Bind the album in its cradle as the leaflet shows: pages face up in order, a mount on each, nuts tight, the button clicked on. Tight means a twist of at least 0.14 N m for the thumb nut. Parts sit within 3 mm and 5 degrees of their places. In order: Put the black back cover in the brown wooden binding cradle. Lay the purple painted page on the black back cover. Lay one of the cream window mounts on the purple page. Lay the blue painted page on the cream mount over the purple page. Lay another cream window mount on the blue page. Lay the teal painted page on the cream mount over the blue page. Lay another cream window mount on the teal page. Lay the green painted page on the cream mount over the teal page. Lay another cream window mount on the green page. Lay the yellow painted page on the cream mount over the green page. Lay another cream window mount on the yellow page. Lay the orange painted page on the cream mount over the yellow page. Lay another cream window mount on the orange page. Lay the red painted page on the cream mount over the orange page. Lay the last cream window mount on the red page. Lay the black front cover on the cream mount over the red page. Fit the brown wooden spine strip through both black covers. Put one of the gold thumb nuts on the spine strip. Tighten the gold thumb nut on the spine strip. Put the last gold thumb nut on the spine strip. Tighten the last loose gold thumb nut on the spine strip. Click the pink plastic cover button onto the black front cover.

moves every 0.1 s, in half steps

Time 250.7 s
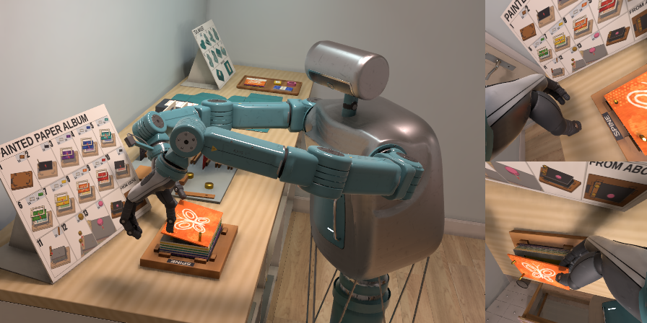C521 R474655589561513422494599512014t515534624i521561626m502565626e489628682 L464648534520598500598480502050t515486624i521421625m504421625e548609534

R503500520m502499500
R504498522m502494499
R505498523m502493499
R505498521
R503498517i500501499
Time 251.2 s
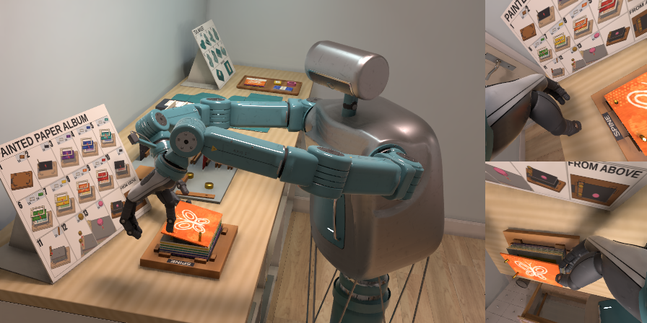C521 R475655595561513422494599511014t515533624i521561626m504562626e488629689 L464648534520598500598480501050t515486624i521421625m504421625e548608534

R502500514
R500500510i500501500
R499500504
hold
hold
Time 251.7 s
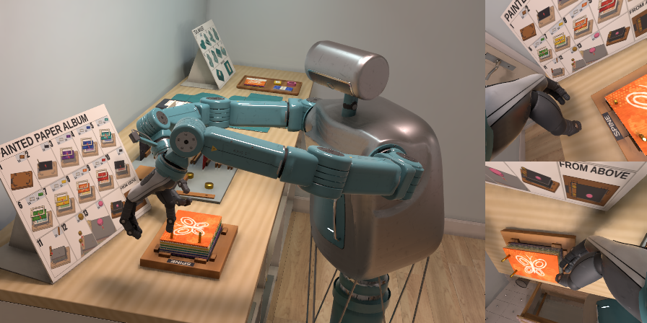C521 R475655597561512422494599511014t515533624i521562625m504562626e488629692 L464648534520598500598480502050t515486624i521421625m504421625e548608534

R501490520501500506500e496486527
R503478541501498513500t500499501
R501462567502498521500
R503450586503498527500t500499500
R503448596504498530500
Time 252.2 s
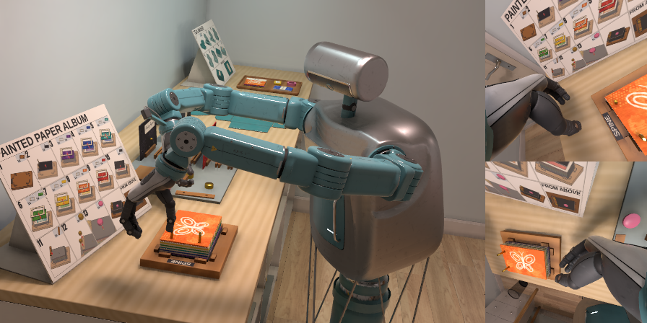C521 R475647613559524423477596513015t515532625i521562625m504562626e488623707 L464648534520598500598480501050t515486624i521421625m504421625e548609533

R502452594505498531500i500501500m500501500e521458588
R502456594505496528500
R502460597506496526500
R499466598504496525500
R498470596504498525500
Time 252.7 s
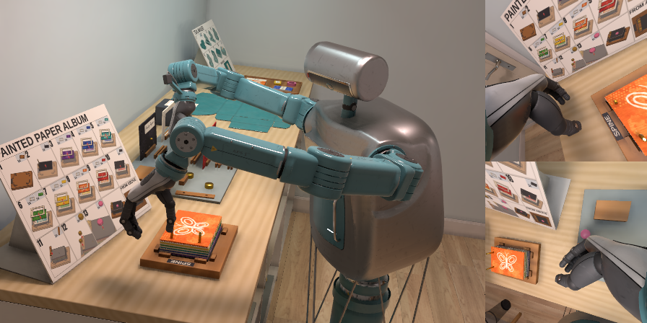C521 R475637639552542425453587516016t515532624i521563625m504563626e495616730 L464648534520598501598480501050t515486624i521421625m504421625e548609533

R498474596503498524500
R497476598504498522500e545494568
R493482600503496520500
R490484603503496520500
R490486604503498520500
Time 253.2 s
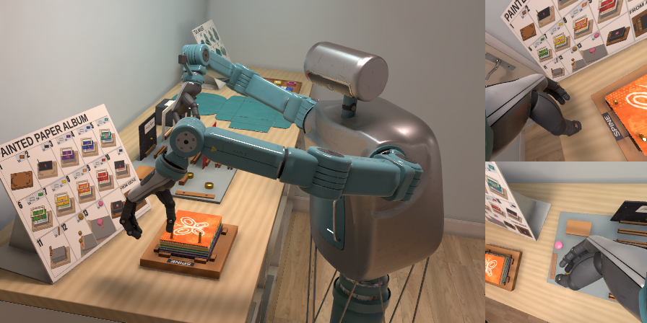C521 R473632666543553427436575517016t515532624i521563625m504563626e507616749 L464648534520598501598480501050t515486624i521421625m504421625e548609533

R492486605503498520500
R493486603503498520500
R492488602503498520500
R492490602503498520500
R493492603503498520500
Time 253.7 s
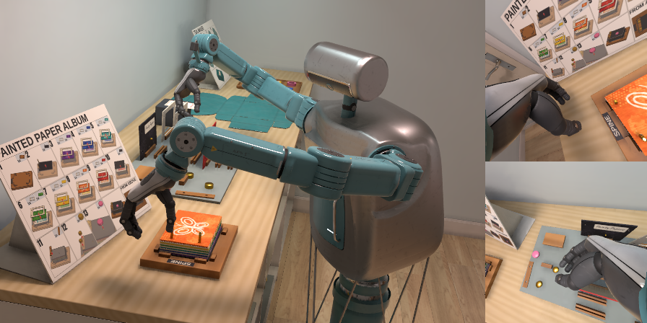C521 R471629691534561429424563517016t515532624i521563625m504563626e522620762 L464648534520598500598480501050t515486624i521421625m504421625e548609533

R493490603503498520500
R492488602503500520500
R492488602503500520500
R492490605503498520500
R492494605505498521500
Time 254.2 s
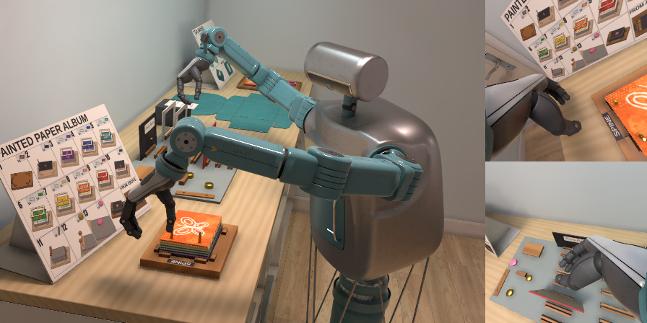C521 R468626722522569431413545518016t515532624i521563625m504563626e535624769 L464648534520598500598480501050t515486624i521421625m504421625e548609533

R492498602505498521500
R490502601504498522500
R490506601504498522500i500499500m500499499e527514510
R489512602504500522500
R487518601503500524500
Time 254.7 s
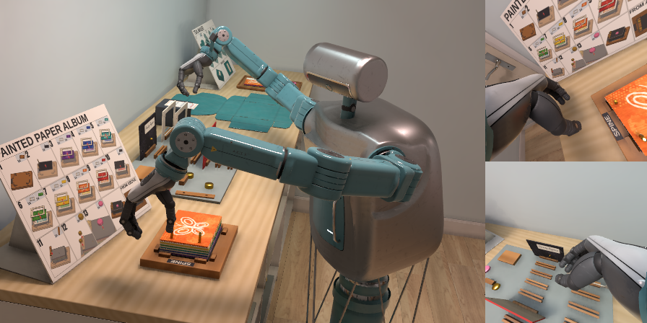C521 R464628750508574433405526518015t515532624i521562626m504562625e543627772 L464648534520598500598480502050t515486624i521421625m504421625e548609533

R488522600504498525500
R488526600504498525500e511510505
R487526601504498525500
R488528597504498525500m500501500
R491538575504500518500t501504499i500497499m500499500
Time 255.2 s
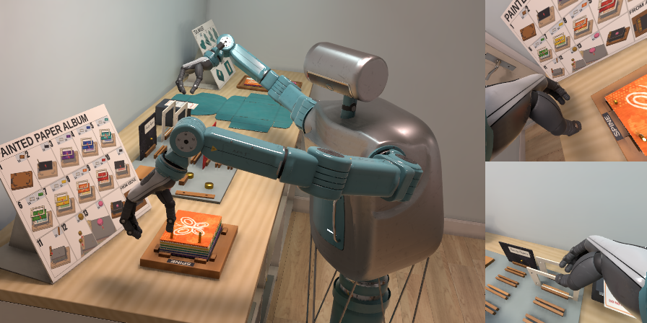C521 R461635776492576435401503516015t515532624i521562625m504562625e545629772 L464648534520598500598480501050t515486624i521421625m504421625e548609533

R495548545503500510500t500501500i500499500
R498546523502500504500t500503499i500498499m500499500
R500538510t500499500i500501500
R500528503
R502520501t500499501
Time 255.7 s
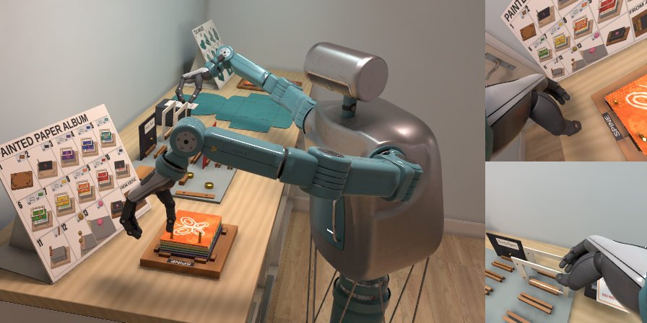C521 R460645781490576436401500516013t515533624i521561625m504561625e547630773 L464648534520598500598480502050t515486624i521421625m504421625e548609533

R500516500
R500516500
R498516499t500503499i500498500m500499500
R498514499t500501500i500500501
R500508500t500499500
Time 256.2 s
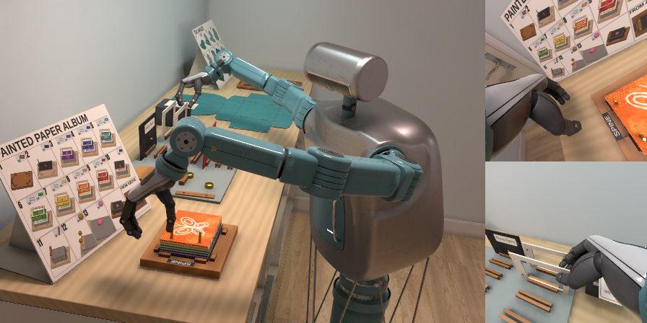C521 R460649781490576436401501516011t515535624i521560625m504560625e548631773 L464648534520598500598480502050t515486624i521421625m504421625e548609533

Rt500499500
Rt500499500
hold
Rt500502500i500495499m500498500
Rt500504500i500493499m500496500
hold
Rt500504500i500495500m500496500
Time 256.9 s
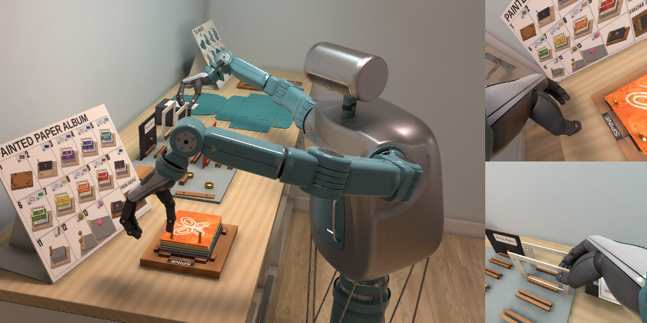C521 R460649781490576436401501516005t515536624i521555625m504557625e548631773 L464648534520598500598480502050t515486624i521421625m504421625e548609533

Rt500504500i500496500m500496500
Rt500504500i500496500m500496500
Rt500499500i500501500m500496500
Rt501514495i499491496m500497498
Rt503528487i498482491m501493496
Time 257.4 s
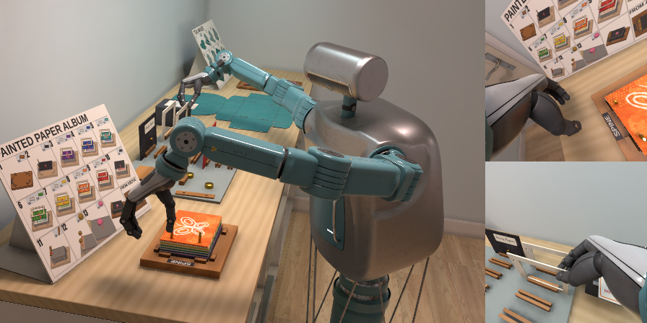C521 R460649781490576436401501516000t515538624i521552625m504553625e548631773 L464648534520598500598480502050t515486624i521421625m504421625e548609533

Rt505538478i497476486m501490493
Rt505536480m501489494
R500496500i498475486m501488493
R500480500i497476487
R501458498m500489494
